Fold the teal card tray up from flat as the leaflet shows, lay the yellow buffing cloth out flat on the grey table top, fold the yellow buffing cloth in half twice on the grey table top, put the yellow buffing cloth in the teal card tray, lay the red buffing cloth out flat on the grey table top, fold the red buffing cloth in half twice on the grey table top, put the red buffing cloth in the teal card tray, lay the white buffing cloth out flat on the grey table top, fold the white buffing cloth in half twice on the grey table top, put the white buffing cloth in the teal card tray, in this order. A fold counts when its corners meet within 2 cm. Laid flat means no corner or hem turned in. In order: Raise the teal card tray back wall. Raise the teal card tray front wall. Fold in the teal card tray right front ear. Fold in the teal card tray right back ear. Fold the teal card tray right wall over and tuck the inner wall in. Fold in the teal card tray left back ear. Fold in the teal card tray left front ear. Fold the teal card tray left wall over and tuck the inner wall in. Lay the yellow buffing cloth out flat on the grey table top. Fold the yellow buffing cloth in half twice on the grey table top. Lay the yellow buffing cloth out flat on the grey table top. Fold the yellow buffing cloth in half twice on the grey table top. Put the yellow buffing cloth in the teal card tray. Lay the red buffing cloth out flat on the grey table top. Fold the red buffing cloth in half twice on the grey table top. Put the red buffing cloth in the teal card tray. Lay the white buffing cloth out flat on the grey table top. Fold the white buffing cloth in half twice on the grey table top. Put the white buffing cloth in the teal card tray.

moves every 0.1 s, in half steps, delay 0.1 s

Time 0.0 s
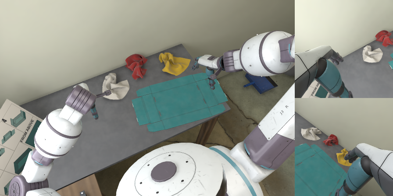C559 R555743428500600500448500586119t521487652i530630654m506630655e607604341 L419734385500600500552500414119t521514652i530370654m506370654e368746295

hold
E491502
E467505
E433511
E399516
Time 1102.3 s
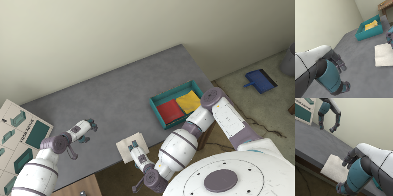C559 R468810348481591538461458582059t521518653i530598654m506598654e565740387 L409792373511597521452524415038t521471653i530413655m506413655e376723231

R503518495526500512500e496542473
R503518495527500513500t500498500i500502500m500502500e510554465
R503518495527502513500e517558461
R501518498523500512500t500498500i500502500m500502500e515548465
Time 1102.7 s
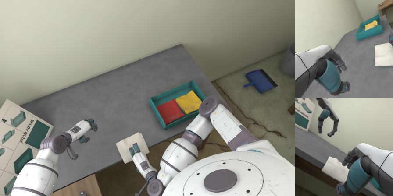C559 R468812348474580554465440572063t521516653i530600654m506600654e564748381 L409792373512597521452524415038t521471653i530413655m506413655e376723231

R498520504519500510500e511536472
R495520509519500510500t500497500i500502500m500502500e507528479
R495520509519500508500m500502500e505526478
R497516510513500505500t500499500m500501500e510522482
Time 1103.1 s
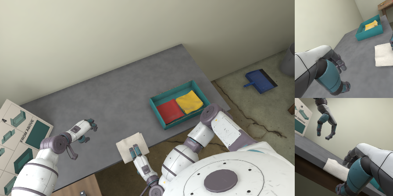C559 R468816349469569565471428562068t521514653i530602654m506602654e566756375 L408792373511597521452524415038t521471653i530413655m506413655e376723231

R494506515507500504500e515512490
R492504519e519508494
R489502521e518508496
R491502516t501503500i500497500m500497500e518508496
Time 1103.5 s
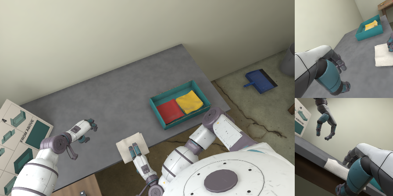C559 R466817353468565568472424559069t521513653i530602654m506603654e569760372 L409792373511597521452524415038t521471653i530413655m506413655e376723231

R498498508t501504500m500499500e519510494
R502496501t500501500i500499500m500499500e521510491
R501496498t500503500i500497500m500496500e519512490
R501494498t500504500i500495500m500495500e519510490
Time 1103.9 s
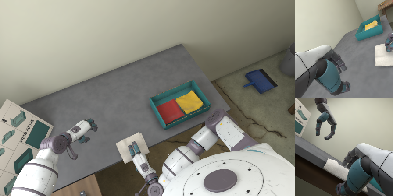C559 R466817354468566568472424559064t521516653i530600654m506601654e573762371 L408792373512597521452524415038t521471653i530413655m506413655e376723231

R502496496t500504500m500495500e519512490
R501496498t500504500i500495500m500495500e519512490
R502496496t500504500i500495500m500495500e518512487
R502494496t500504500i500495500m500495500e518512487
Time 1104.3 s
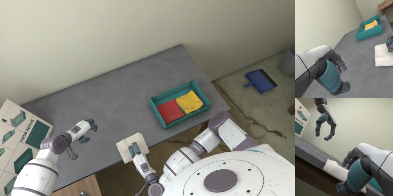C559 R466816354468566568472424559053t522521653i530594654m506594654e576764369 L409793373512597521452524415038t521471653i530413655m506413655e376723231

R502494496t500504500i500496500m500496500e518512487
R503496495t500504500i500495500m500495500e518514487
R503496495t500504500i500496500m500496500e517512486
R502494496t500505500i500495500m500495500e517512486
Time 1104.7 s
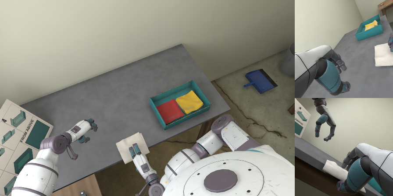C559 R466815353467566568472425559042t522526653i530587654m506588654e580767366 L409792373512597521452524415038t521471653i530413655m506413655e376723231

R502496496t500505500i500496500m500496500e517512486
R502496496t500505500i500495500m500495500e517512486
R502496496t499505500i500496500m500496500e518512484
R503496495t499505500i500495500m500495500e518514484
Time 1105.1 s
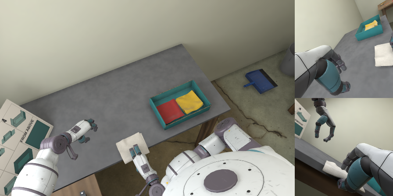C559 R467814352467566568472425559030t522531654i530582655m506582654e583770363 L408792373512597521452524415038t521471653i530413655m506413655e376723231

R503496495t500505500i500495500m500495500e516514484
R501498494t500505500i500495500m500495500e516512484
R500496496t500505500i500495500m500495500e516512484
R503498495t500505500i500495500m500495500
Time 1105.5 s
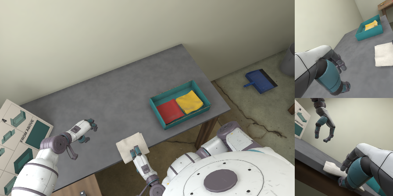C559 R467813351467565568472424559018t521537654i530576655m506576655e587772359 L408792373511597521452524415038t521471653i530413655m506413655e376723231

R503498495t500505500i500495500m500495500
R500496496t500506500i500495500m500495500
Rt500506500i500495500m500495500
Rt500506500i500494500m500495500
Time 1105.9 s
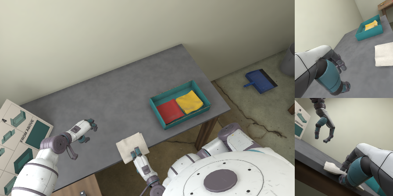C559 R467812350467565568472424559004t522545654i530569655m506569655e588774358 L408792373511597521452524415038t521471653i530413655m506413655e376724231

Rt500506500i500494500m500494500
Rt500506499i500493499m500494499
Rt500505499i500495499m500497499
Rt500509497i500492497m500497498
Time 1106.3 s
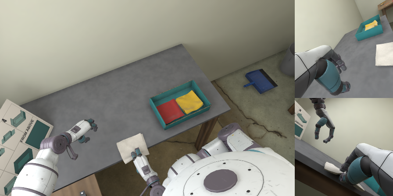C559 R467812350467565568472424559000t522546654i530567656m506564655e588774358 L409792373512597521452524415038t521471653i530413655m506413655e376724231

Rt501512496i499489496m500496498
Rt501514496i499488496
Rm501496498
hold
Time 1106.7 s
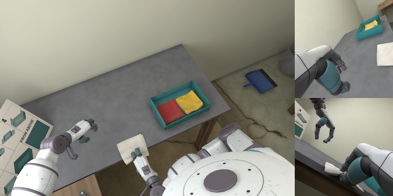C559 R467812350467565568472424559000t522547654i530567656m505564655e588774358 L409792373512597521452524415038t521471653i530413655m506413655e376724231

hold
hold
R500488504495500497500 L501496498t500501500i500499500m500499500
R500474509489500494500 L501490498t500502500m500498500
R500458513484500491500 L501482498500502500500t500504500i500497500m500496500
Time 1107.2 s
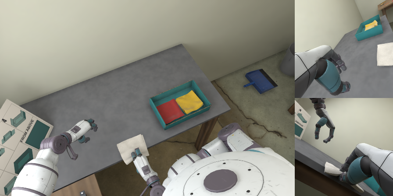C559 R467812350468566567471425560000t522547654i530566656m506564654e588773358 L409792373512597521452524415038t521471653i530412655m506413655e376723231

R499450515479500489500 L502478496t500501500i500499500m500499500
R497446519476498489500e507474529 L500476496500502500500t500504500i500496500m500496500
R497446521476498489500 L500478496501502498500t500501500i500499500m500499500
R499446527476500489500 L501478494501504498500t500504500i500496500m500496500
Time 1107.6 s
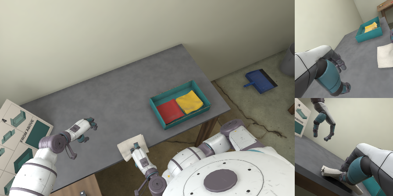C559 R467802353473577557466437570000t522547654i530566656m506563654e590769363 L409788372512597521451524416044t521474653i530410655m506409655e375722230

R499446527474502488500e498472529 L501478494t500501500i500499500m500499500
R498446529475500487500 L501476494500502500500t501504500i500496500m500496500
R499444531477500488500 L503476495500502500500t501501500i500499500m500499500
R504448534479500489500 L503478495t500504500i500496500m500496500
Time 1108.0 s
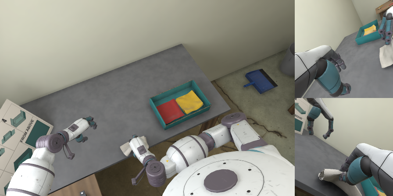C559 R467791358480588542462453580000t522547654i530566656m506563654e590763369 L409783371513597521450524417050t521477653i530406655m506406655e375720229

R509446539478500490500e505464532 L502476496500502500500t500501500i500499500m500499500
R514446542480500491500 L501476494500504500500t500504500i500496500m500496500
R516446545482500490500 L503478495t500501500i500499500m500499500
R518450546481500490500 L503480495501502498500t500504500i500496500m500497500
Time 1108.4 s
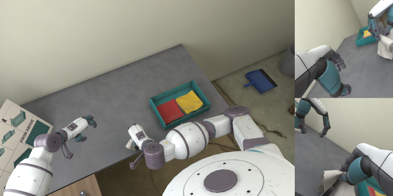C559 R469781365486595528459469586000t522547654i530566656m506563654e592757375 L410778370513597521448525418056t521480653i530403655m506403655e374718228

R516450550480500491500e512458532 L503478495501502498500t500501500i500499500m500499500
R516452550481500492500 L501478494t500505500i500496500m500496500
R520454552482500490500 L503478495500502500500t500501500i500499500m500499500e495486497
R524462552484500491500 L503476495500504500500t500504500i500496500m500496500
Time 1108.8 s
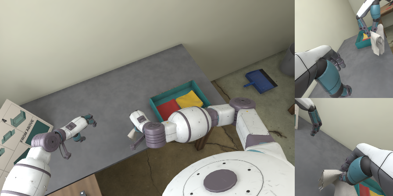C559 R474769376493599513457486589000t522547654i530566656m506563654e596747382 L410773368514597521447525419064t521484653i530400655m505399655e373716226

R528472554488500493500 L503476495t500501500i500499500m500499500
R529482555491500495500e538468509 L502478496500502500500t500505500i500496500m500496500
R532488558493502496500 L502476496500502500500t500502500i500499500m500499500
R535492558 L502476496t500504500i500496500m500496500
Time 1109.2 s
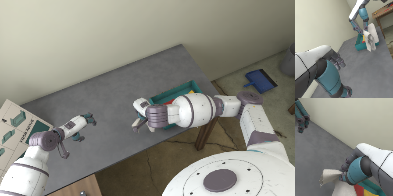C559 R479764385498600505456495590000t522547654i530566656m506563654e601742384 L411769368514597521446525420069t521486653i530397655m505397655e373714226

R537496557496500498500 L502480496501502498500t500501500i500499500m500499500
R536494559495500497500e548468503 L502476496501504498500t500504500i500496500m500496500
R536492560494500499500 L503476495t500502500i500499500m500499500
R537494561494500499500 L503476495500502500500t500505500i500496500m500496500
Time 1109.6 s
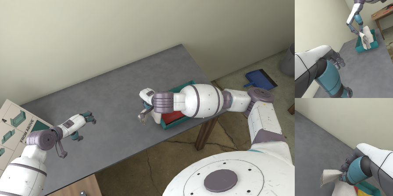C559 R487763397500600501456499590000t522547654i530566656m506563654e611736385 L411764367515597521444526421075t521490653i530394655m505394655e372712225

R538500559495500497500 L501480494500502500500t501502500i500498500m500499500
R536498560496500498500 L500480496500502500500t501504500i500495500m500495500
R534498559496500498500 L501488498t500507500i500493500m500493500
R538502559496500498500 L501494498t500510500i500491500m500490500
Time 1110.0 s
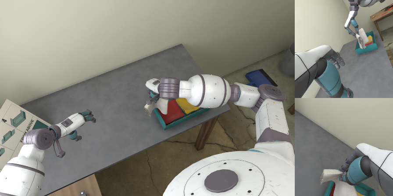C559 R495762411502600497456504590000t522548654i530566656m506563654e621730384 L412759366515597521443526422085t522494653i530389655m505389655e372711224

R539504558e536476497 Lt500511500i500490500m501490500
R540510556498500499500 Lt500508500i500492500m501492500
R537516557
R537520557
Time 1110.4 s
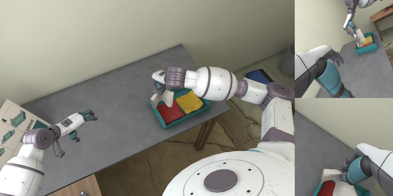C559 R503763422503600495456506590000t522548654i530566656m506563654e626726384 L412758365515597521443526422108t521507653i530377655m506378655e372711224

R537520554500502500500
R531516544
R521510532500500500500
R511504517 L500500500
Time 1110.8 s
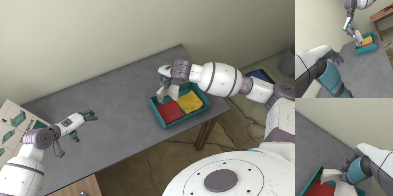C559 R510767433503600494457507590000t522548654i530566656m506563654e631725382 L412758365515597521443526422111t521508653i530376655m506377655e372711224

R505502507500500500500
R500500500
hold
hold
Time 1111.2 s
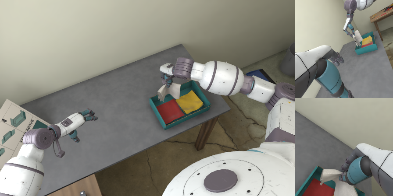C559 R512768435503600494457507590000t522548654i530566656m506563654e632724381 L412758365515597521443526422111t521508653i530376655m506377655e372711224

hold
hold
hold
hold
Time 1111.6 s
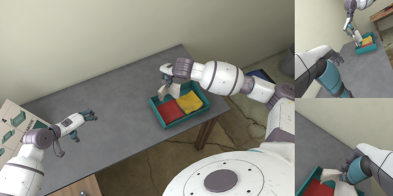C559 R511768435503600494457507590000t522548654i530566656m506563654e632724381 L412758365515597521443526422111t521508653i530376655m506377655e372711224

hold
hold
hold
hold
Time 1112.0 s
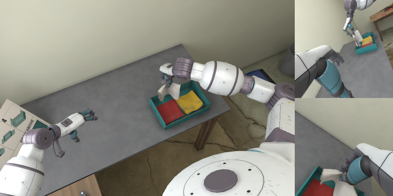C559 R511768435503600494457507590000t522548654i530566656m506563654e632724381 L412758365515597521443526422111t521508653i530376655m506377655e372711224

hold
hold
hold
R496498507504500502500
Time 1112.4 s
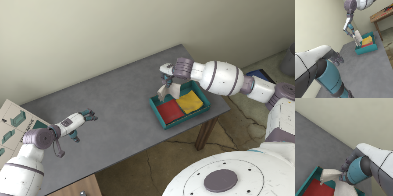C559 R511768435503600494457507590000t522548654i530566656m506563654e632724381 L412758365515597521443526422111t521508653i530376655m506377655e372711224

R491494516507500504500
R488488526512500507500
R485486533516500509500e500498500
R483490536516500509500
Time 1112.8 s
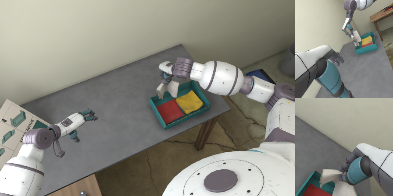C559 R509766439500600500456499590000t522548654i530566656m506563654e631725381 L412758365515597521443526422111t521508653i530376655m506377655e372711224

R482494538517500507500
R481500540515500506500
R479502539512500507500
R479504539512500507500
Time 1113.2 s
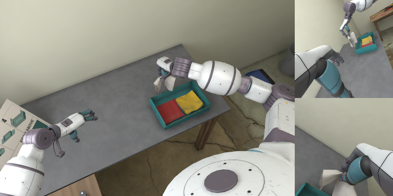C559 R505765448495599511457488589000t522548654i530566656m506563654e630726382 L412758365515597521443526422111t521508653i530376655m506377655e372710224

R483506536512500507500
R486516531512500507500
R489526521511500506500
R494538511509500505500e501514494
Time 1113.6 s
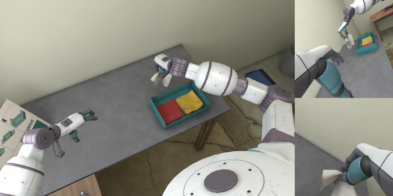C559 R501767455491598519457479588000t522548654i530566656m506563654e627729382 L412758365515597521443526422111t521508653i530376655m506377655e372710224

R500540504508500502500
R503538499
R500524496504500502500
R501512498
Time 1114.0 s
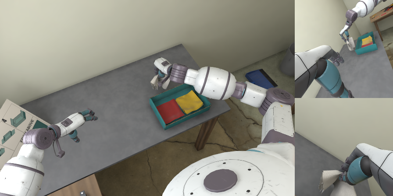C559 R501775456489597523458475587000t522547654i530566656m506563654e627732380 L412758365515597521443526422111t521508653i530376655m506377655e372711224

hold
R500500500
hold
hold
